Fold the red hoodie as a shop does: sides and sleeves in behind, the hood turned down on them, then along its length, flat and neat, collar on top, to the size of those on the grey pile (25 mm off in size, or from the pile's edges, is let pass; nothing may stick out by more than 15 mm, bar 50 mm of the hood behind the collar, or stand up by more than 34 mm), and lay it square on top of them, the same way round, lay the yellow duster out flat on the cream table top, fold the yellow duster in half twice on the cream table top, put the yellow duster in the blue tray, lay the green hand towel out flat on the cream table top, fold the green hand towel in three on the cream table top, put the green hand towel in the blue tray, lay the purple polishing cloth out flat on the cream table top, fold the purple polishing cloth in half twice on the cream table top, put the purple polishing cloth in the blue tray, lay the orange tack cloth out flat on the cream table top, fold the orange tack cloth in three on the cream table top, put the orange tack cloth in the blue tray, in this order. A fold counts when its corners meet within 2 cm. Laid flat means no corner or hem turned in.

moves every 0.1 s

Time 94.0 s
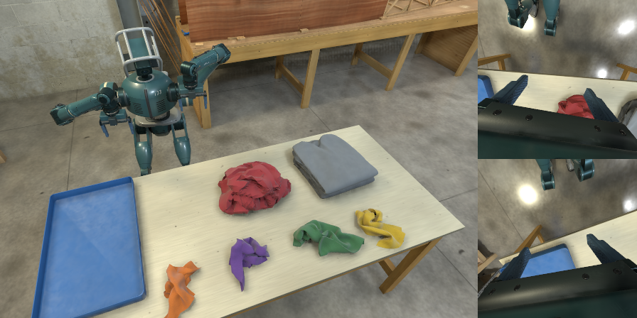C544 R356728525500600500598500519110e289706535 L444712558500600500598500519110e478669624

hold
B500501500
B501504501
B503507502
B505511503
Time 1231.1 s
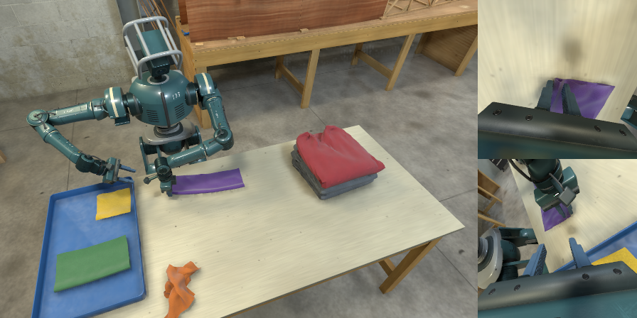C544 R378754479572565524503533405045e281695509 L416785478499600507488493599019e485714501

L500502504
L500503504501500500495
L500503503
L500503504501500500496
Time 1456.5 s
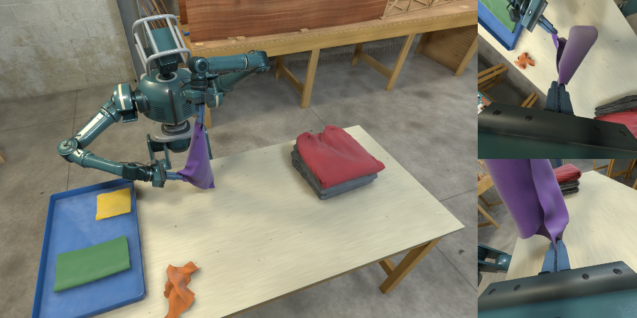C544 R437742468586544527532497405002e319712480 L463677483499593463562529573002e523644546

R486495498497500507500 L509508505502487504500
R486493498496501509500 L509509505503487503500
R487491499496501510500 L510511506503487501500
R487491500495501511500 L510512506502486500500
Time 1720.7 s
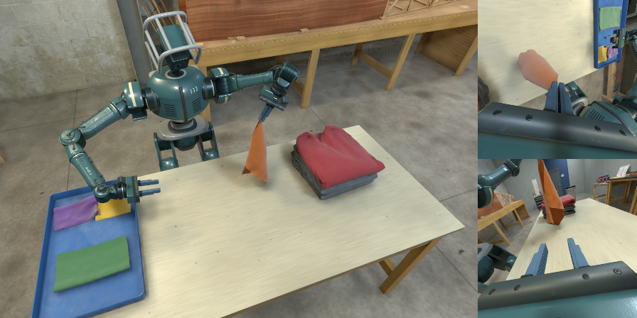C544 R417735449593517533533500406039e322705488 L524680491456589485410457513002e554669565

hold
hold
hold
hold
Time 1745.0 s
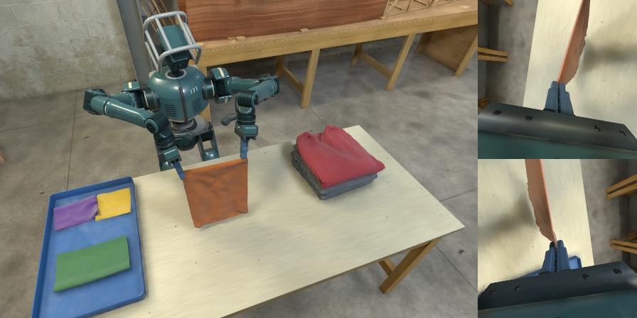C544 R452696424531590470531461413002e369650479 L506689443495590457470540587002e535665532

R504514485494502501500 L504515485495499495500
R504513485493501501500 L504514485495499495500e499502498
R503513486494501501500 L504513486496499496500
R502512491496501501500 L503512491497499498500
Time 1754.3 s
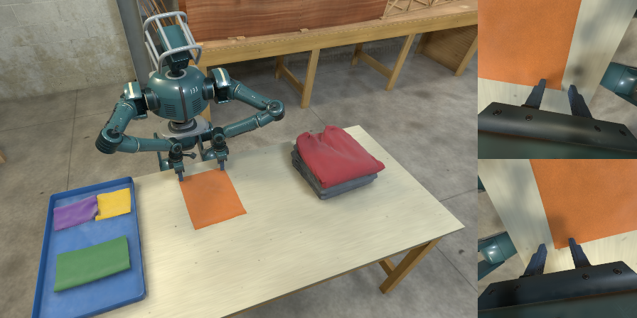C544 R425782503501600498534498406043e373687466 L477782522501600498468503595044e546701538

R500507500 L500507500
R500506500 L501506500
L501504500
R500501500 L500501500
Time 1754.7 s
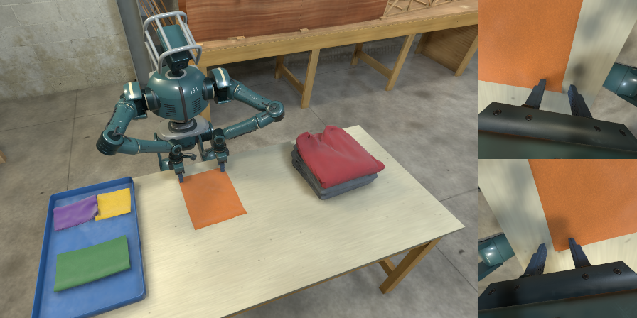C544 R425784503501600498534498406043e374689466 L477784522501600498468503595044e546702538

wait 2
L500500500
R500501500 L500501500
R500502500 L500502500
R500503500 L500503500
L500503500
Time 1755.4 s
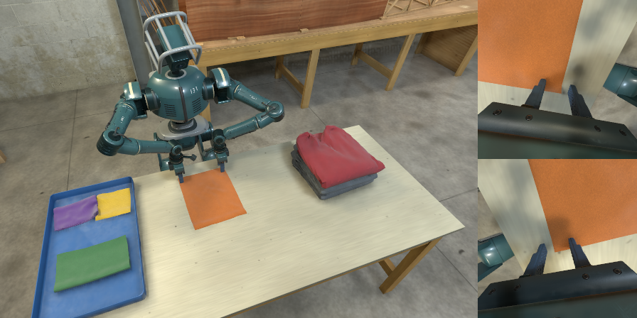C544 R425785503501600498534498406043e374690466 L477784522501600498468503595044e545703538

R499503500 L500503500
L500503500
hold
R500502499500500501496 L500503500501499500497
hold
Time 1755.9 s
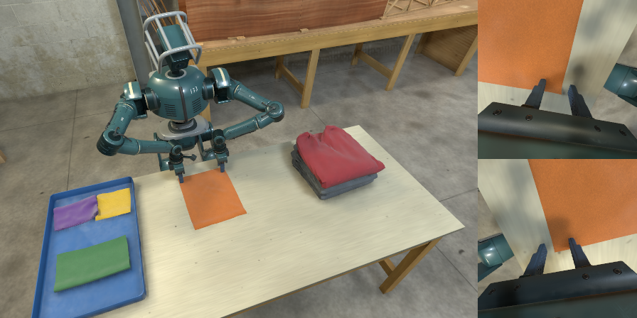C544 R425785503501600498534497406043e374690466 L477785522501600498467503594044e545703538

R500502498500500500493 L501502499500500500493
R500503498 L501502499
R500502498500501500496 L501503498501500501496
R500502497
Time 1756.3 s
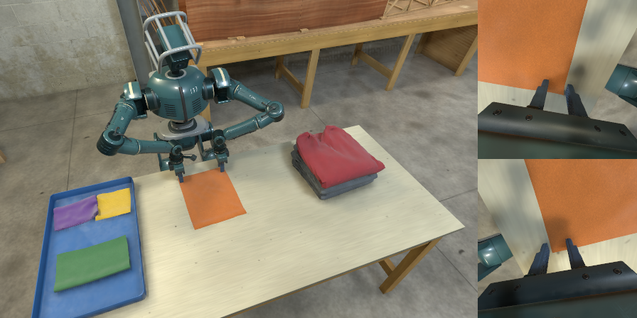C544 R426785502501600497533497406032e374690466 L478785521501600497467503594033e546703538

R500502497500500501496 L501502498500500500495
R501503497
R500502497501500500496 L501503498501500500496
R500502497
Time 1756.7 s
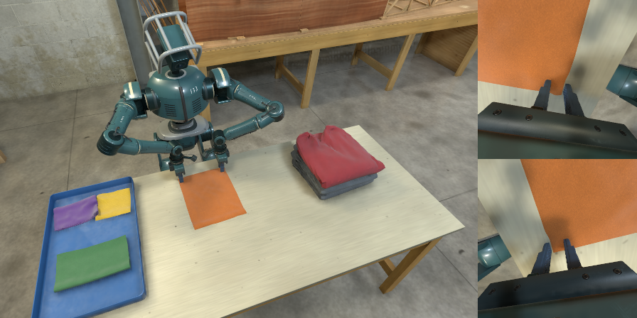C544 R426785501501600497534497406025e374689466 L478785520501600497467503594025e546703538

R500503497500500500495 L501502498500500500496
L501502497
R500502497500500501494 L501503498501500500496
R500502497 L502503497
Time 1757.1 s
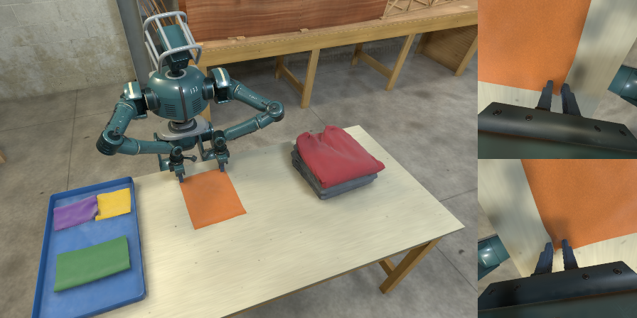C544 R426785501501600497534497406018e374689466 L478785519501600497467503594018e545702538

R501503497500500500496 L501502498500500500496
R501503497 L501502497
R500502497500500500496 L501503498501500500496
R500502497 L502502497
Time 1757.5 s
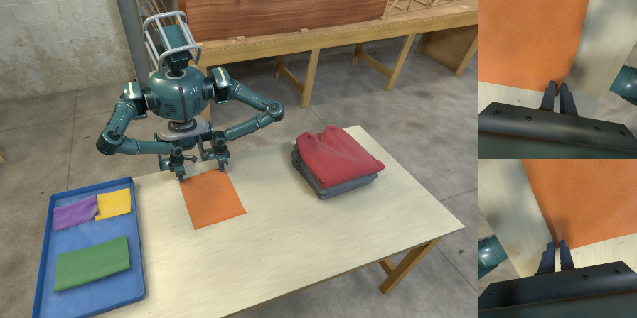C544 R427785500501600497534497406010e374689466 L478785518501600497467503595011e545702538

R500503497500501500497 L502502497500500500497
R501503497 L502503497
R500502498500500501497 L502503497500500500497
R500503497 L502502497
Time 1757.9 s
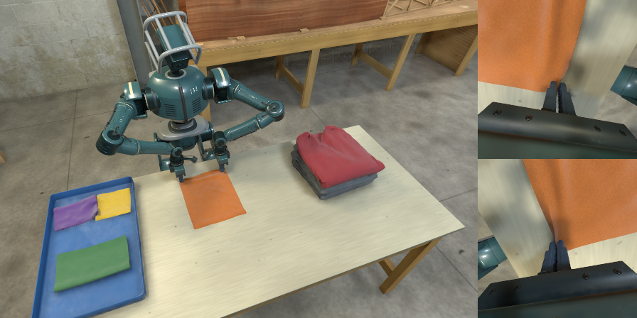C544 R427785499501600497534496406002e374689466 L479785518501600497468503595006e546702538

R500503497 L502502497
R500503497
L501503498
R500502498 L501503498500499500490
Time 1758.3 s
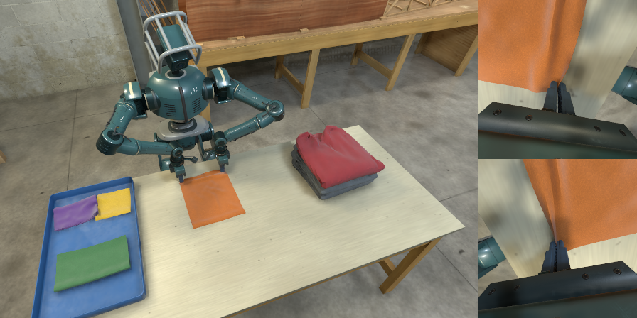C544 R427785499501600497534497406002e374689466 L479785517501600498468503595005e546702538

hold
L501503500500500500500
R499503499500500500500
L501502500
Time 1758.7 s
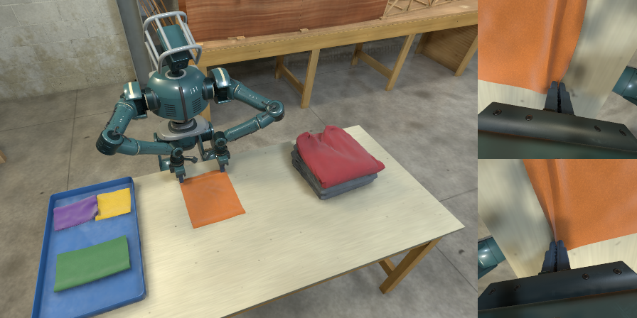C544 R427785498501600497534497406002e374689466 L479784517501600497467503594003e546702538

hold
hold
L500503501
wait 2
R500497498 L502498499500500500500
R500491496499501500500 L503492497
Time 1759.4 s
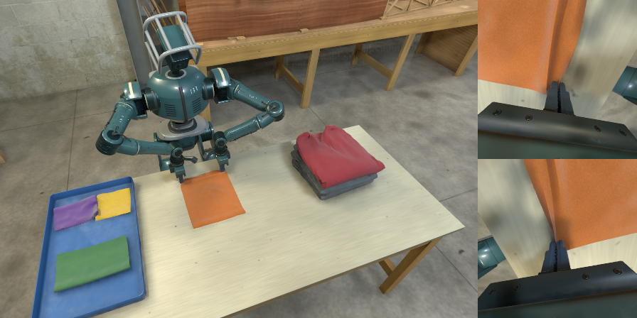C544 R427784498501600497534497406002e373688466 L479784516501600497468504595002e546701538

R500488495 L502489497499499500500
R501485494499500500500 L502486495
R503479488497500499500 L505480487497500499500
R505474482495500498500 L507475480495500498500
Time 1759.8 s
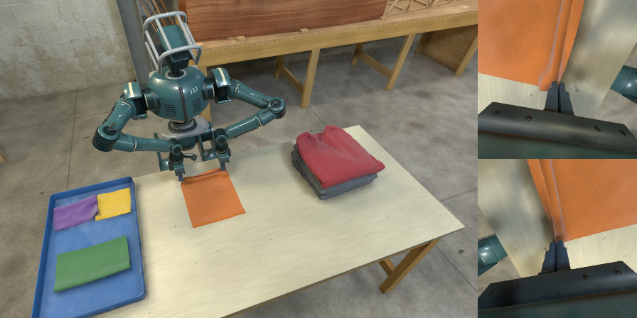C544 R428777495502600494533493406002e370683467 L481777513502600494467506594002e547697539

R506473479495500499500 L508473478495500498500
R507472478495500499500e494478505 L508472476495500498500
R509470475495500498500 L509470474495500498500e500479501
R510468472495500498500 L510469472495500498500
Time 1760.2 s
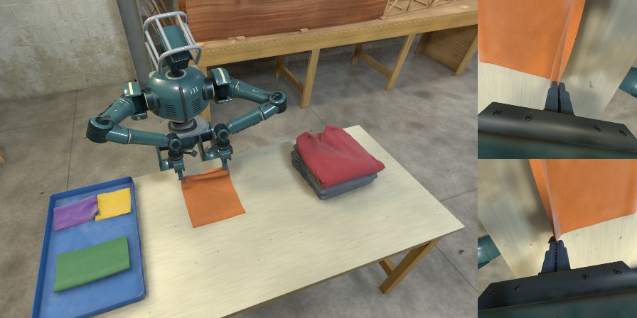C544 R432764485505599486533485407002e367674469 L484764502504599486467514593002e548689540

R510468470496500498500 L510468471495500499500
R510469470496500498500 L510468471496500499500
R510468469496500498500 L510466469496500499500
R510469470496500498500 L511467469495500499500
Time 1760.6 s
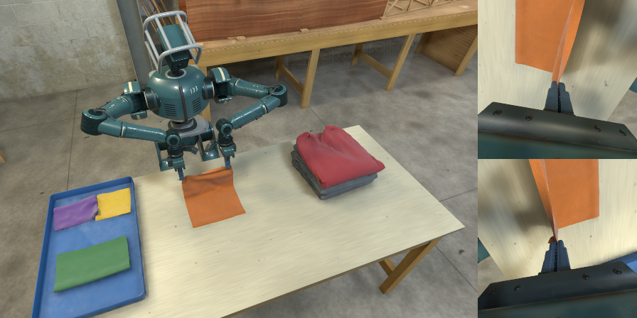C544 R436749471508598480532479408002e363667471 L489749489506598480468521592002e548682541

R511469470496500498500 L511468470495500500500
R510469471496500498500 L511469471495500500500
R510469470495499497500 L510470472495500499500
R510470469495499497500e500490505 L510469471495501499500
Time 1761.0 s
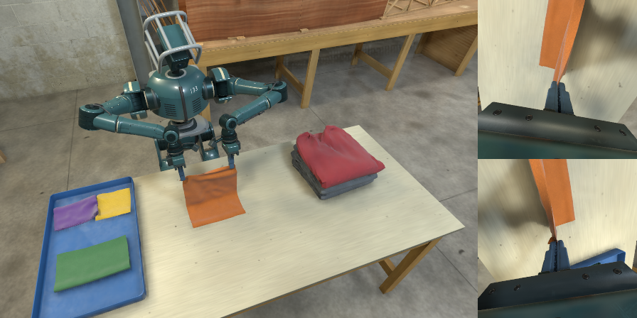C544 R441735458512596475532472409002e362663473 L494735476506596473468528590002e547677541

R509471470496500497500 L509471471495501500500e495488498
R508471472496500497500 L510472472495500500500
R508471473496499497500 L509472473495500500500
R507473475497499497500 L508474475495501500500
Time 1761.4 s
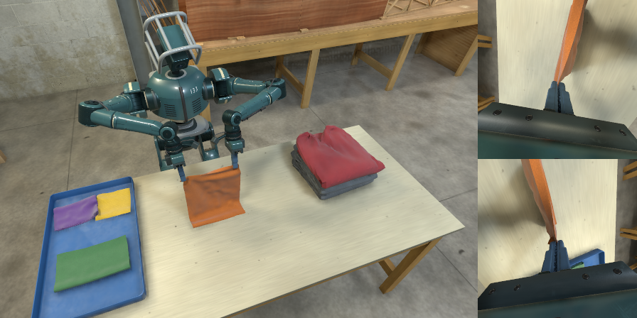C544 R445722446517594470531466411002e363660474 L498722464506594466469534589002e544673540

R508472475497500497500 L509473474495501500500
R508471476496500497500 L509473474495500501500
R508471476496499497500 L509472475496500501500
R508472475497499497500 L509472476496501500500
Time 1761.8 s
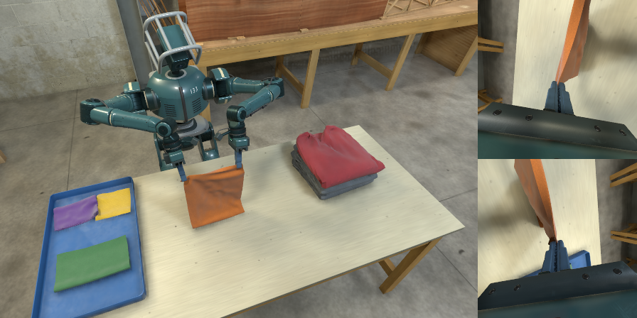C544 R449710435522591466530460413002e365659475 L502710453504591460469539587002e541670537

R507473476497499497500 L508474477495501500500
R506474478497499497500 L507475478495501500500
R505474479497499497500 L508474479496501500500
R505476480497499497500 L507475480496501501500
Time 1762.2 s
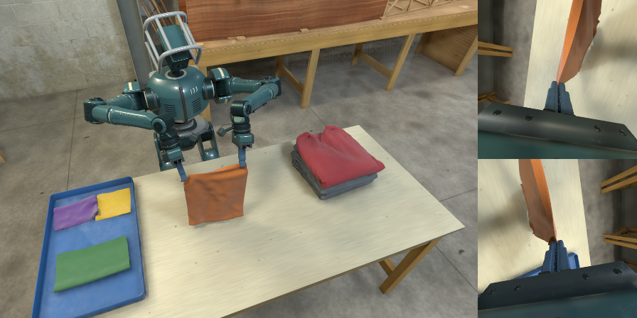C544 R452698425527589463530456415002e369658475 L505698443503589454471545585002e537667533

R505481483 L506481484
R504487488 L504487490
R503490491 L504489492
R502491493 L503490493
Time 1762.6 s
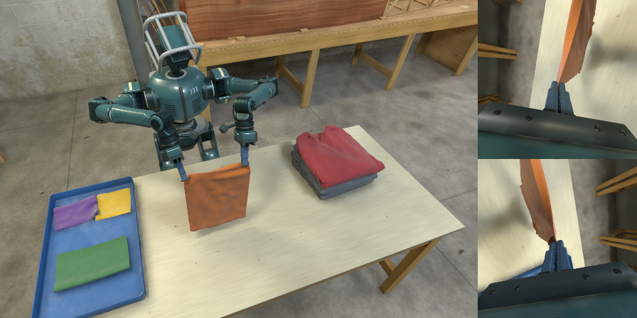C544 R454691419528588462529454416002e374657475 L507691437501588452471546584002e533665530

R501494495 L502494496
R500498498
hold
hold
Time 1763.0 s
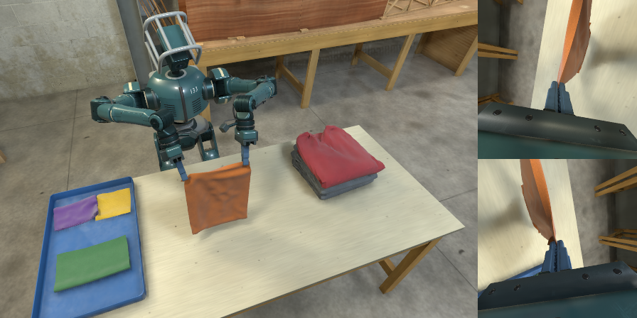C544 R455689418528588461529454416002e375657475 L507690436502588452471546584002e532665530

hold
hold
hold
hold
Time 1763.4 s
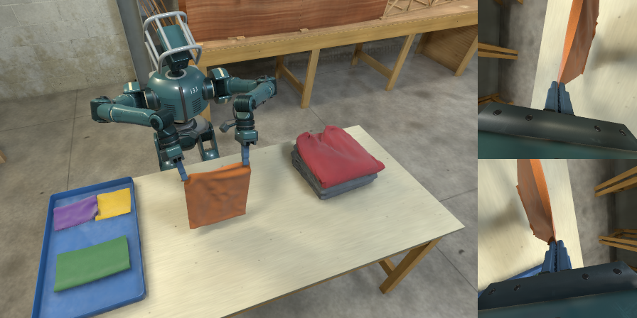C544 R455689418528588461529454416002e375657475 L507690436502588452471546584002e532665530

hold
hold
hold
hold
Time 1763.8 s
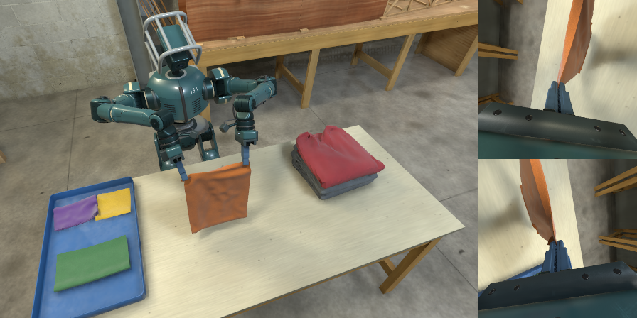C544 R455689418528588461529454416002e375657475 L507690436502588452471546584002e532665530

hold
hold
hold
hold
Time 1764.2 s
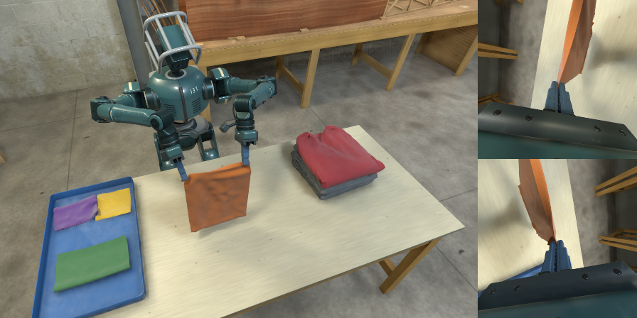C544 R455689418528588461529454416002e375657475 L507690436502588452471546584002e532665530

hold
hold
hold
hold
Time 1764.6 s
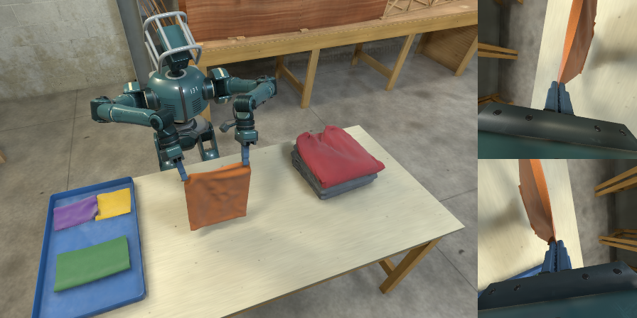C544 R455689418528588461529454416002e375657475 L507690436502588452471546584002e532665530

hold
hold
hold
hold
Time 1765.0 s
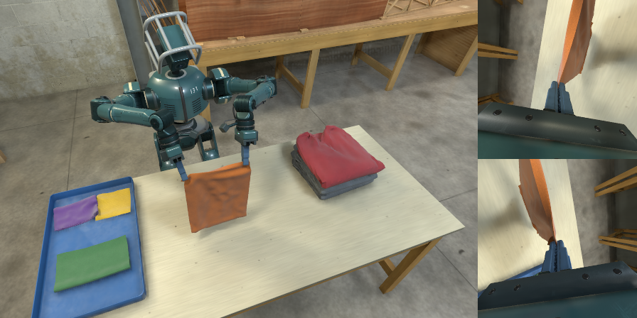C544 R455689418528588461529454416002e375657475 L507690436502588452471546584002e532665530

hold
hold
hold
hold
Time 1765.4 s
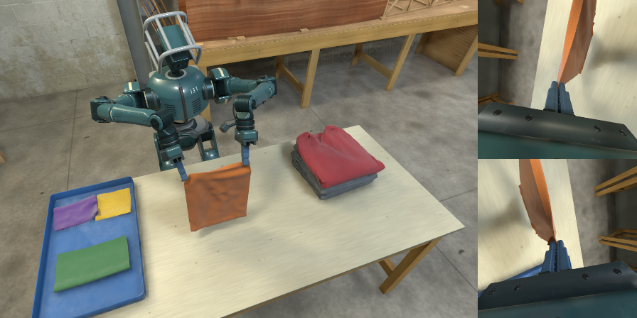C544 R455689418528588461529454416002e375657475 L507690436502588452471546584002e532665530

hold
hold
hold
hold
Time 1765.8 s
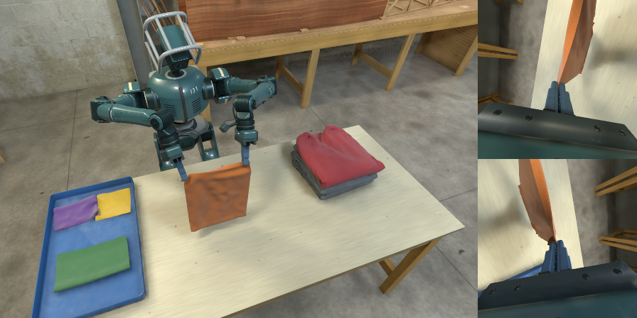C544 R455689418528588461529454416002e375657475 L507690436502588452471546584002e532665530

hold
hold
hold
hold
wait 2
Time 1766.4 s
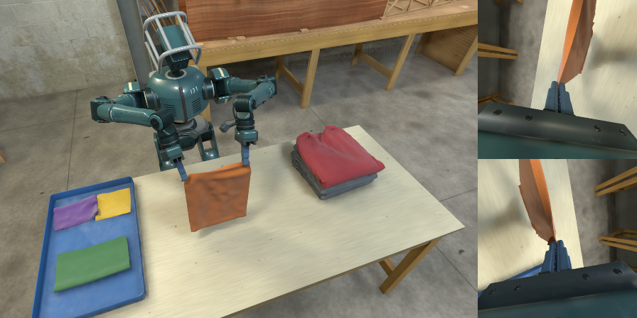C544 R455689418528588461529454416002e375657475 L507690436502588452471546584002e532665530

hold
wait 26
R501504497498500500500 L501503497498499499500
R502508493496500499500 L502507494497500498500
R502509492496500499500e497500500 L503509492496500498500
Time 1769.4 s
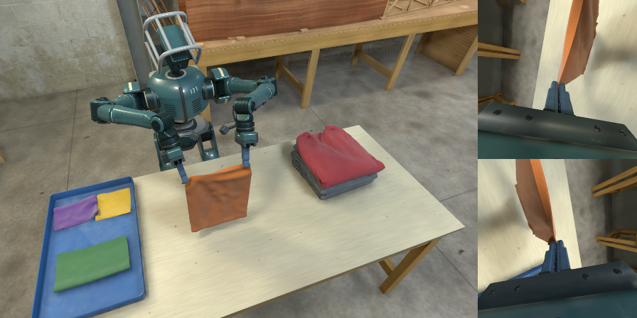C544 R455692416529586458529451418002e375658475 L508692434503586449471549582002e533665530

R502509493496500499500 L503509492496500499500
R503508494495500498500 L503508493496500499500
R503508493496501498500 L502508493496500498500
R502508493496501499500 L502508492496500498500
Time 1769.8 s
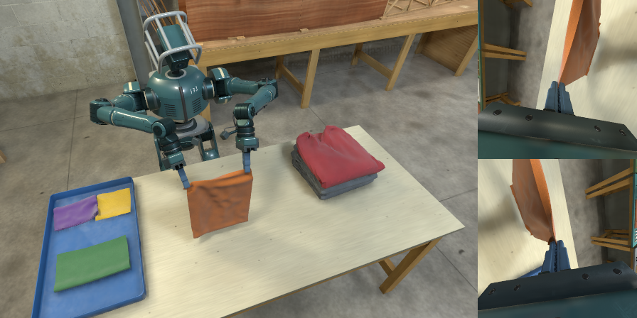C544 R457695413531583453527445421002e374658474 L509695431505583444472555579002e534668530

R503508494496500499500 L502508493496500499500
R502508497 L502508497497500499500
R500509499 L501509500
R500509500 L500509500
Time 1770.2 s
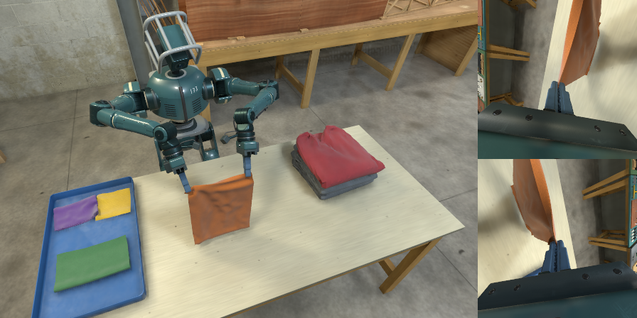C544 R457699412532581451527443423002e373660473 L510699430506581442473558577002e535670530

R499509502 L499508502
R497507508501500501500 L497507509502500501500
R495505514503500501500 L495506515504500501500e504496506
R494504517504500501500 L494505518504500501500
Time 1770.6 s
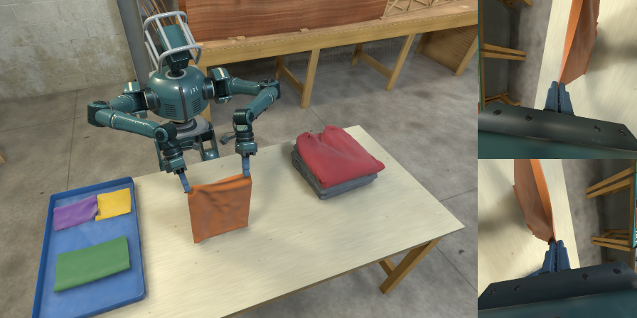C544 R456702416531583453527445421002e371660473 L508702434505583444472555579002e537670531

R494505518505500501500 L494504518504500501500
R494505518504500502500 L495504517504499501500
R494504517503501502500 L496504517504499500500
R494503518502501502500 L495504518504499500500
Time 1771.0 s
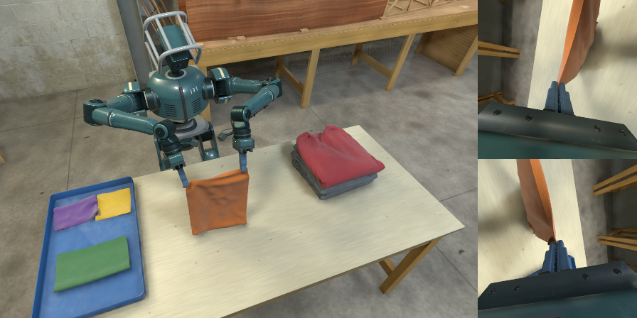C544 R453704423529586457528450418002e368659474 L506704441505586449471550581002e539669535

R494504518503501503500 L494504518504499500500
R494504518503501503500 L494503518503499500500
R495504518502501502500 L495504517503500499500
R495504517502501502500 L495504517503500499500
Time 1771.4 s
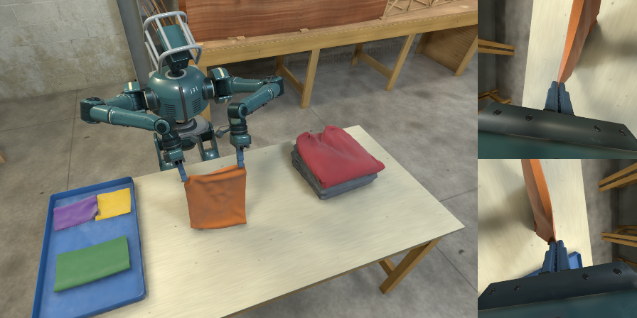C544 R451706432525588460529454416002e365658475 L503706450506588453471546584002e541669537

R495504515502500502500 L495504516503499500500
R495505515502500502500 L494505516503499500500
R495504515502501502500e498494504 L494505515503499499500
R495504516502501503500 L494504515503499499500
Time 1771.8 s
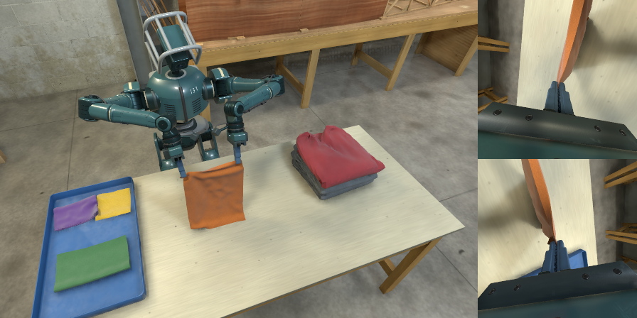C544 R448708439521590462529457415002e363656476 L500708457507590457470543585002e542668539

R495505517 L495504516503500499500
R494506517502500502500 L494505517503500499500
R494506518502501503500 L494506518503499499500
R494506519502501503500 L494507518503499499500
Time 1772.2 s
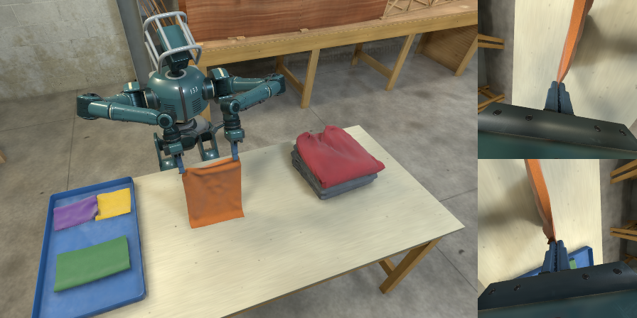C544 R446710447517592464530460413002e362655477 L497710464509592461469540586002e543668541

R494507518502501503500 L495507518503499499500e501496504
R496504510 L497504511
R499501503 L499501503501500500500
hold
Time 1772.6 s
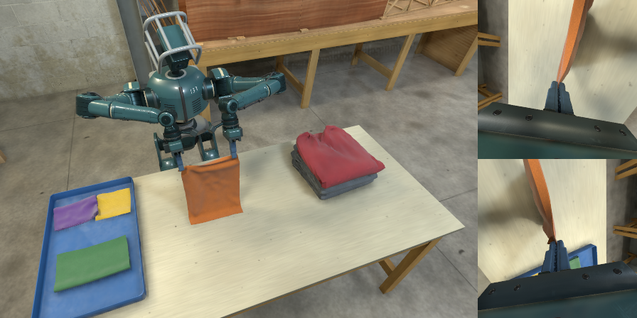C544 R444712450515593465530462412002e361654478 L496712468510592463469538587002e544667542

L500500500
hold
hold
hold
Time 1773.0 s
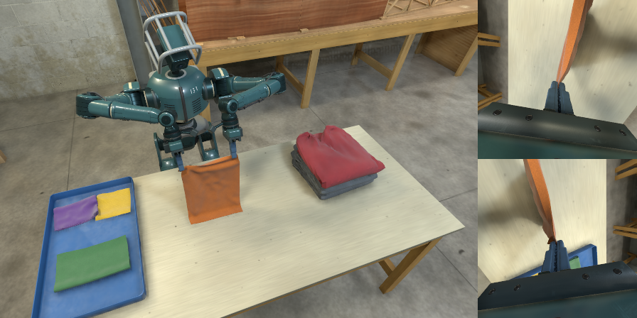C544 R444712450515593465530462412002e361654478 L496712468510592463469538587002e544667542

hold
hold
hold
hold
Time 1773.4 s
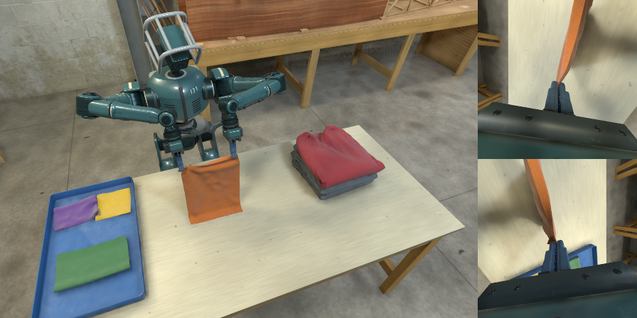C544 R444712450515593465530462412002e361654478 L496712468510592463469538587002e544667542

hold
hold
hold
R496512511501500501500 L496512510502500500500
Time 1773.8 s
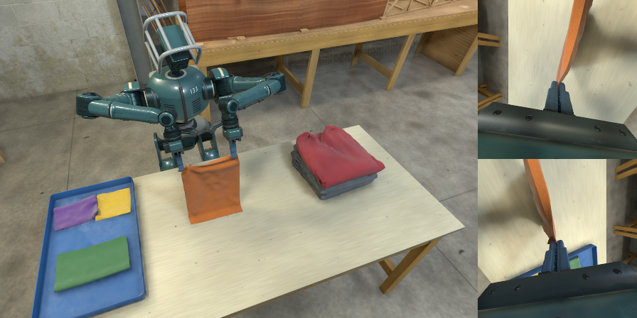C544 R444712451515593466530462412002e361654478 L496712469510593463469538587002e544667542

R492524521503500502500 L492524520504500500500
R491528525503500502500 L491527524504500500500
R492527525504500502500 L491526525504500501500
R492526524504500502500 L491526524504499501500
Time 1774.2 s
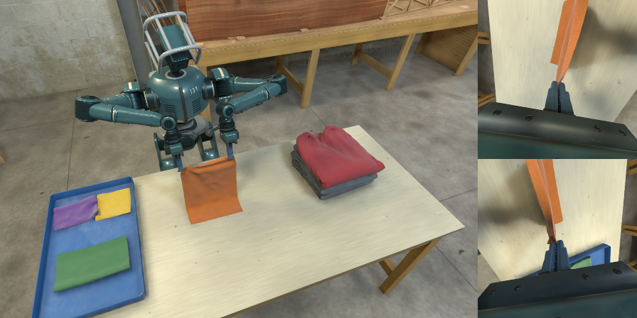C544 R440724462512595470531468411002e360657477 L492724479509595469469533589002e546671543

R492525523503500501500e500503498 L492526523504499500500
R492526523503500501500 L492526523504500500500
R493525523503500502500 L492525523503500501500
R493527524503501502500 L492526523503500501500
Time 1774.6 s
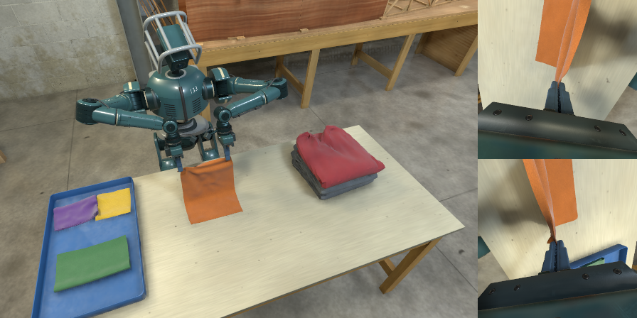C544 R437734471510596474532472410002e360659475 L488734488509596473468528590002e547674543

R492527524503500502500 L492527523503500500500
R491527522503500501500 L492526523503500500500e500507498
R492526522503500501500e506508496 L493526523504500501500
R494524522503500501500 L494524522503500501500
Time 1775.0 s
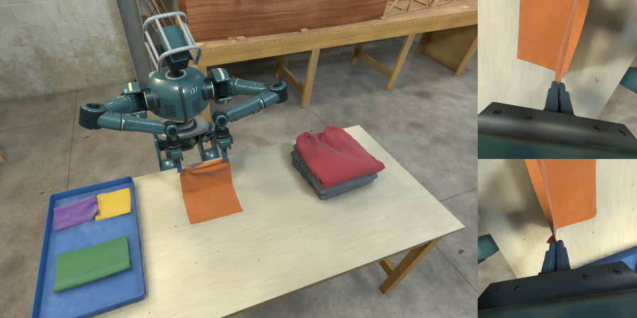C544 R433748482508597478532477408002e363663473 L485747500508597478468523592002e547679543

R494524521503500501500 L493524522503500501500
R494524521503500501500 L492524522503500501500
R493523521503500501500 L492523521503500501500
R494521519503500501500 L493523519503500502500
